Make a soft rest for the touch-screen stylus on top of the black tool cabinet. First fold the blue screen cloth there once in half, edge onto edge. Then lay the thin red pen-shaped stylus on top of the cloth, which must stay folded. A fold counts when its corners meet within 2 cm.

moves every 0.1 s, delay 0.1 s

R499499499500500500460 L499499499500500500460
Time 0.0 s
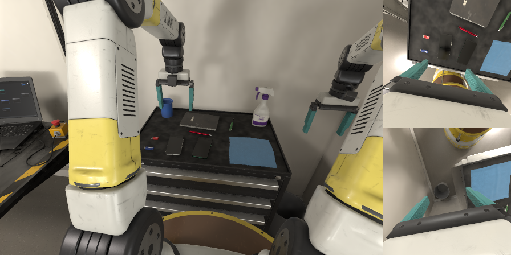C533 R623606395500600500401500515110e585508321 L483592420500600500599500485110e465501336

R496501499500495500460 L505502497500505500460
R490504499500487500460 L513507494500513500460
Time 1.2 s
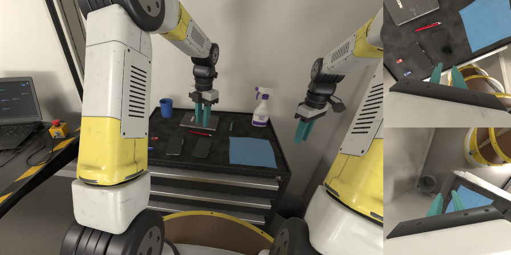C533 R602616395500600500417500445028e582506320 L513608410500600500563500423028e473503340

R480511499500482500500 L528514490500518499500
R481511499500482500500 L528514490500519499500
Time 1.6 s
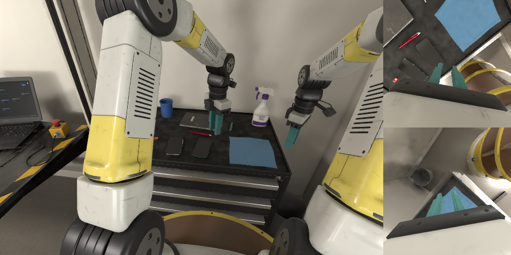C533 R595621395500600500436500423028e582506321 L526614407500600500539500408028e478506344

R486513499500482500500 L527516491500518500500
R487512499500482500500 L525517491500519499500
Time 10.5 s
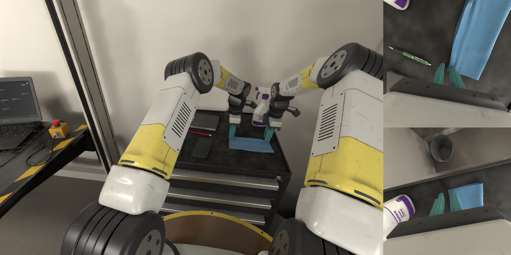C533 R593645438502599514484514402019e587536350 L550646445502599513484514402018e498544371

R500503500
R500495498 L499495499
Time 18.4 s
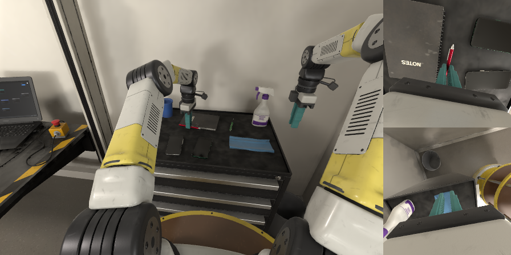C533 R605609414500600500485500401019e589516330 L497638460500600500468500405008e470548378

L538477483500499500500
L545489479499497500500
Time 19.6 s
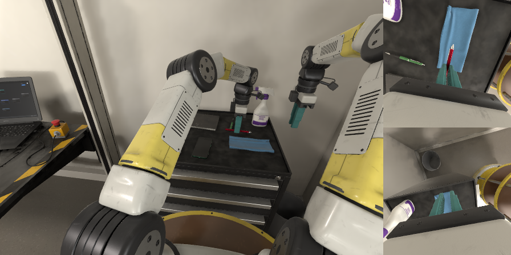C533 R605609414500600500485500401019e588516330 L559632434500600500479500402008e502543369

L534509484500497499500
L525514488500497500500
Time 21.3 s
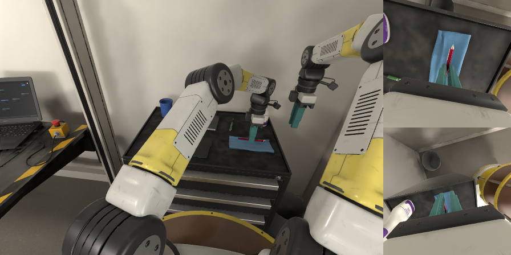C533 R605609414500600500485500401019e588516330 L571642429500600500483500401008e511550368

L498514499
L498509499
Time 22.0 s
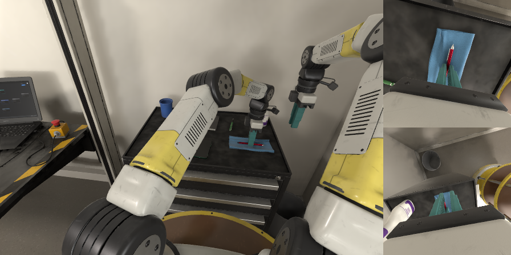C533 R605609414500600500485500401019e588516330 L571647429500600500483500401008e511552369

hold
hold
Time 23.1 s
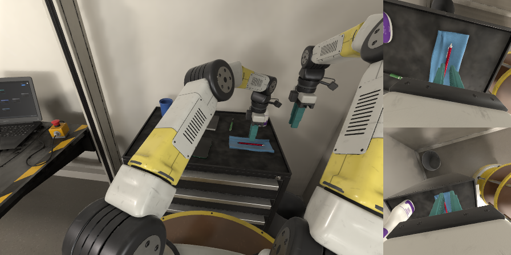C533 R605609414500600500485500401019e588516330 L571633428500600501483501401016e509543366

L498467490
L497473491
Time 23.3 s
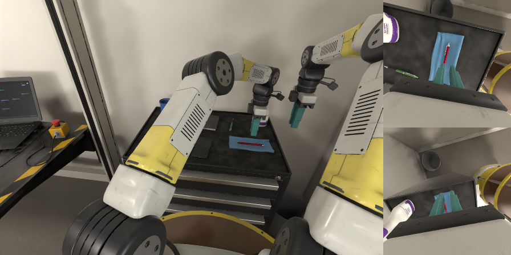C533 R605609414500600500485500401019e588516330 L571625426500600501483501401016e508539364

L497482494
L498492497
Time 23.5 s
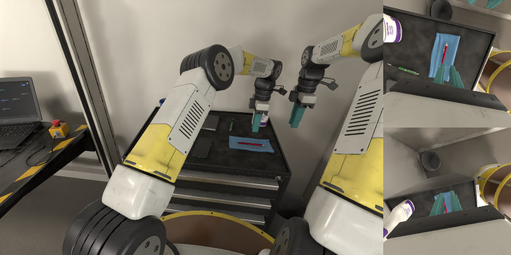C533 R605609414500600500485500401019e588516330 L570620424500600501483501401016e508536363

hold
hold
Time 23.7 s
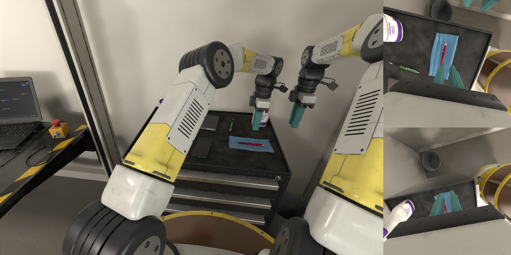C533 R605609414500600500485500401019e588516330 L570619424500600500483500401016e508536363

hold
hold
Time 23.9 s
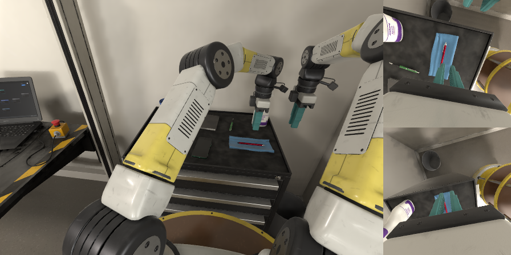C533 R605609414500600500485500401019e588516330 L570619424500600500483500401016e508536363

hold
hold
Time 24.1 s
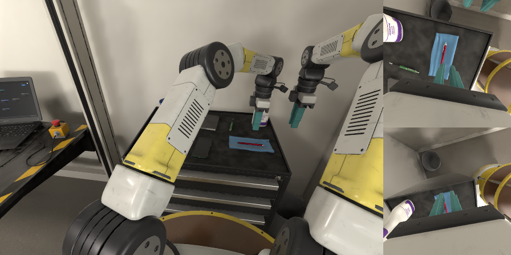C533 R605609414500600500485500401019e588516330 L570619424500600500483500401016e508536363

hold
hold
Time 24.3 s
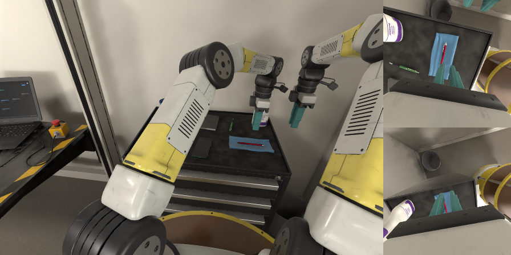C533 R605609414500600500485500401019e588516330 L570619424500600500483500401016e508536363

hold
hold
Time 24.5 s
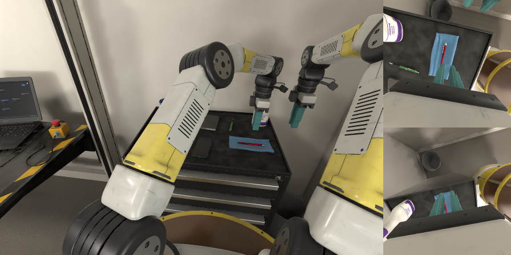C533 R605609414500600500485500401019e588516330 L570619424500600500483500401016e508536363

hold
hold
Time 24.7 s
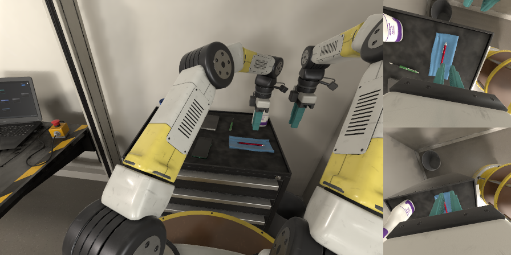C533 R605609414500600500485500401019e588516330 L570619424500600500483500401016e508536363

done
